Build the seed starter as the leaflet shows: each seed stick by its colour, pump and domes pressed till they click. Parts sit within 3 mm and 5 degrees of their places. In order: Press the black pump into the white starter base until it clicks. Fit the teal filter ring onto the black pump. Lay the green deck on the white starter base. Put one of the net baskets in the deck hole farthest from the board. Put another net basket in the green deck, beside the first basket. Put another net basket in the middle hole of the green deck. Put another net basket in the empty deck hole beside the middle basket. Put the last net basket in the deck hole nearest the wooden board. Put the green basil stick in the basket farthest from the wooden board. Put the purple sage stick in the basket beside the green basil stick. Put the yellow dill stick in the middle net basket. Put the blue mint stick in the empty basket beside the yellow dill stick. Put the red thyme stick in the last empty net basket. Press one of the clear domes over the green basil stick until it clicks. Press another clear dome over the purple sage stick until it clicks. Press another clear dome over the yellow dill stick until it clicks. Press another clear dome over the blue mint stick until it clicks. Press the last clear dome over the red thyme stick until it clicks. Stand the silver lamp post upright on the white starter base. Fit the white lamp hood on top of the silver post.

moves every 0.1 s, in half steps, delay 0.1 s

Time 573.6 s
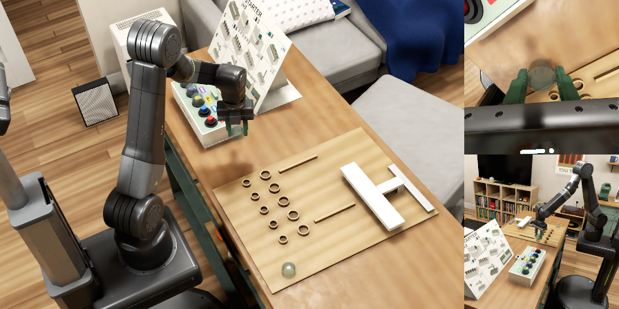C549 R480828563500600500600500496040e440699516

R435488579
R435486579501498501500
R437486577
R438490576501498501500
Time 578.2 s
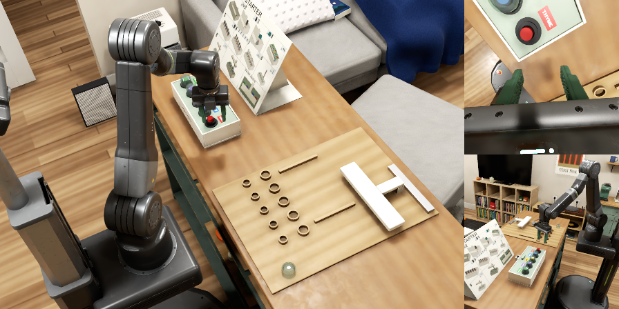C549 R464822569499600501600501497054e431697516

R540510401
R538510403500502500500
R537510402
R538510400499502499500
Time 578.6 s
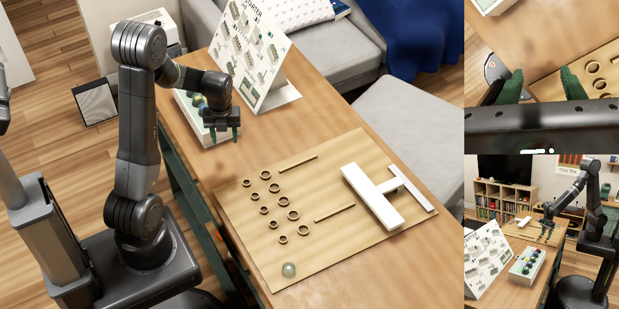C549 R472825548499600501600501496054e435693507

R538510403
R538510403
R538510403500502500500
R538510403
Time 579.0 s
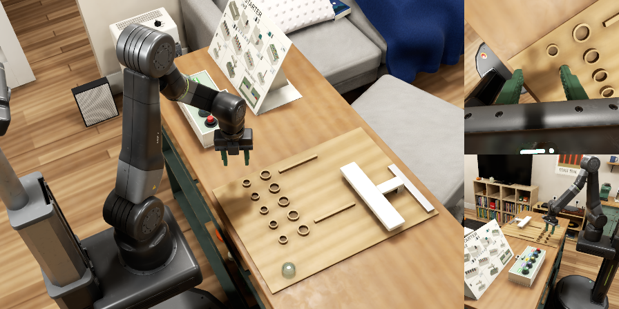C549 R481827526500600500600500495054e440691498

R540510401499502499500
R540510401
R538510403499502499500
R538510403
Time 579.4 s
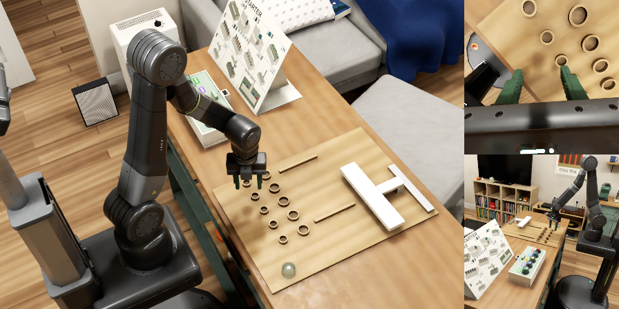C549 R489830505499600501600501494054e447690491

R538510403499502499500
R538510403
R541510403
R541510403499502499500
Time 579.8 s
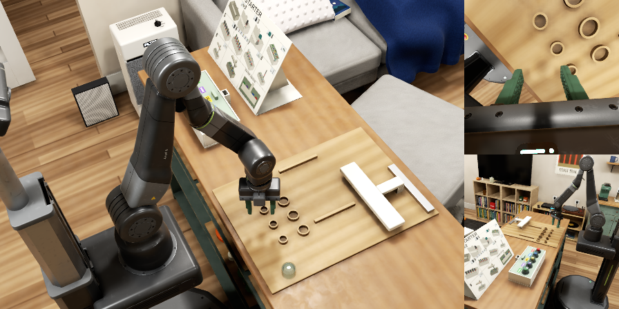C549 R498832483500600501600501492054e455691482

R538512403
R538510403497502500500
R540512404
R540516407499502499500
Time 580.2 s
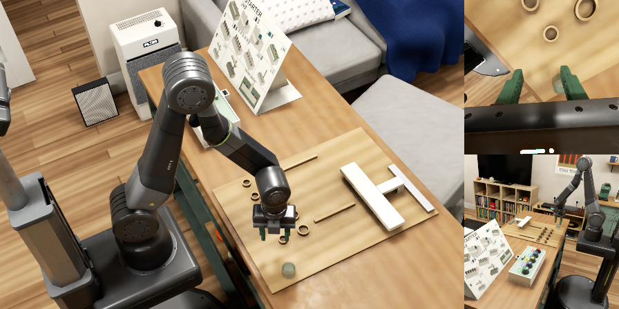C549 R506835462499600500600501491054e464693472

R531518423
R520522451
R511520475
hold
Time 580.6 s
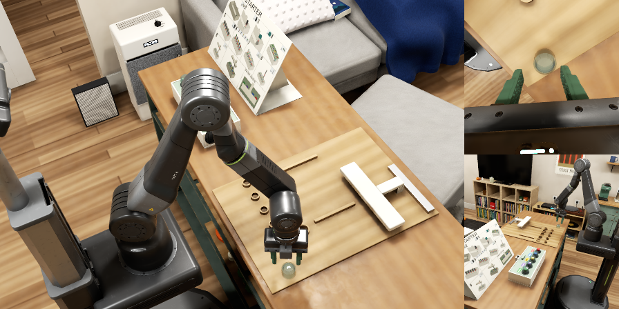C549 R512839448500600501600500490054e472697463

hold
hold
hold
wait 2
R497500503
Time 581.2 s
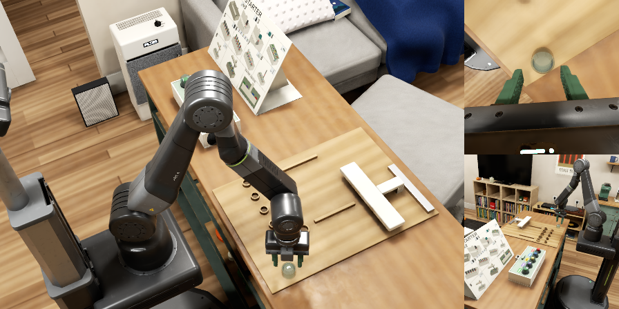C549 R512840447500600500600500490054e474698463

hold
hold
hold
R500510503
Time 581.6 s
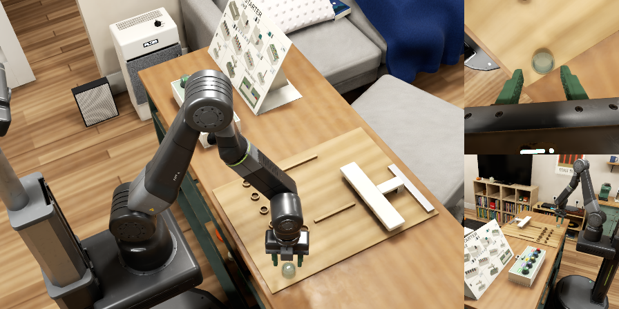C549 R512840447500600500600500490054e474698463

R502526504
R503544503
R501552501
R499540501
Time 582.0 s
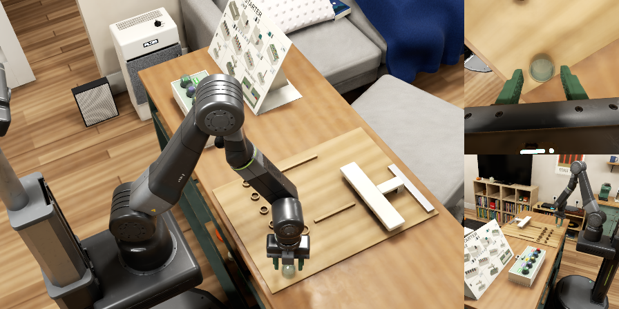C549 R513847448500600500600500490054e479702463

R497522500
R497508500
hold
hold
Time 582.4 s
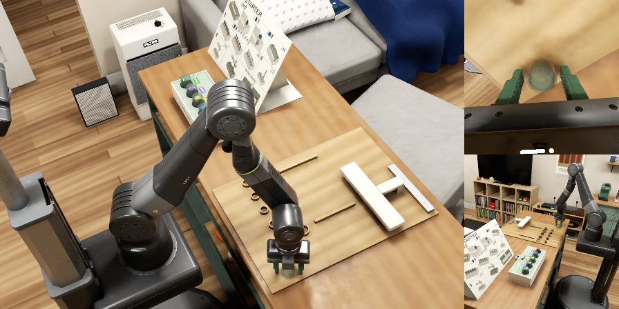C549 R513852448500600500600500490054e485706464

R497498500500500500460
R497498500500500500460
R497498500500500500460
hold
R499500501500500500460
hold
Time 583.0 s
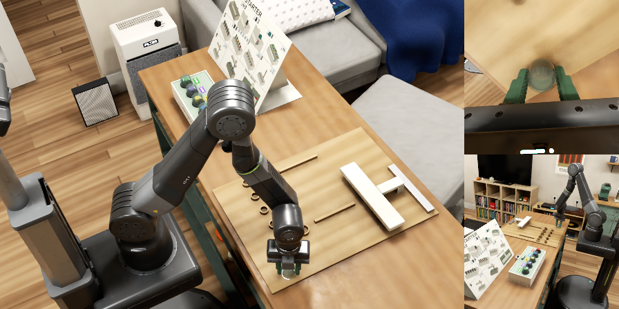C549 R513852448500600500600500490039e485706464

R500488500
R499470499
R491454516
R479446545
